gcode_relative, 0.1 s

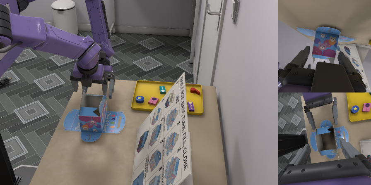R 420 0 159, -9 34 -94, 100 4 -9, 94. L 417 87 72, 4 -90 -44, 100 4 0, 94. Base. Camera 706 -917 837, -10 80 -59, 99 12 0

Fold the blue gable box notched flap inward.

T1 G91 G1 X-0.1 Y1.1 Z-0.6 A-0.6 B-0.1 C-0.3 S94.0
T2 G91 G1 X0.6 Y-1.9 Z-4.3 A-1.0 B0.1 C-0.3 S94.0
